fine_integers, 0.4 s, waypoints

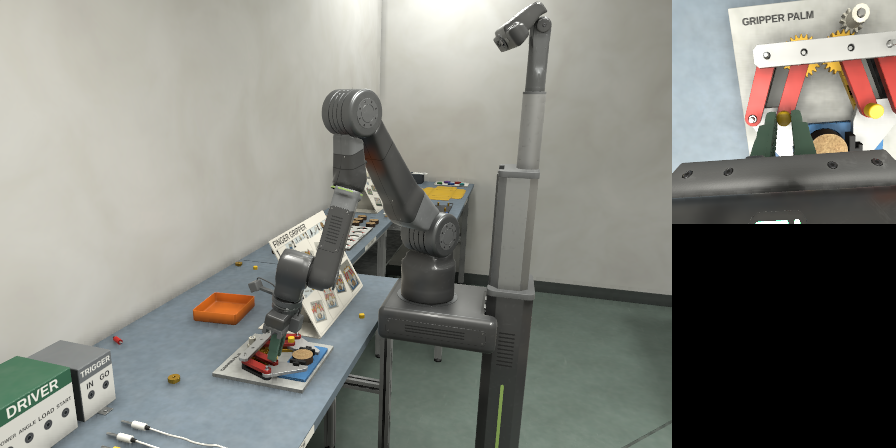R 364 342 58, 24 1 -97, 0 -100 0, 16. Base. Camera -121 1335 644, 31 -92 -24, -95 -32 0
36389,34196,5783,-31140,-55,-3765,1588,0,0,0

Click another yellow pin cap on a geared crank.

36318,34146,4416,-31130,-56,-3751,0,-6,28,1
